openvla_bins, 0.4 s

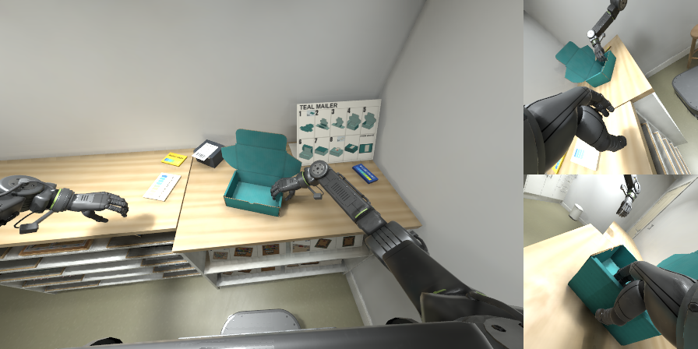R 78 98 724, -23 65 73, -97 -16 -16, 39, tips 13 13 104, 18 66 106, 3 65 106, -11 66 102, -23 68 92. L -476 137 563, 8 64 76, -93 33 -18, 44, tips 12 -11 104, 17 -68 105, 3 -67 105, -11 -68 102, -23 -70 92. Base. Head -3 48. Camera 1510, 0 -67 -74

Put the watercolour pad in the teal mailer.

133 108 102 128 128 128 126 128 128 128 128 128 128 128 128 128 128 128 128 128 128 128 128 128 128 128 128 128 137 128 128 128 128 128 128 128 128 128 128 128 128 128 128 128 128 128 128 128 128
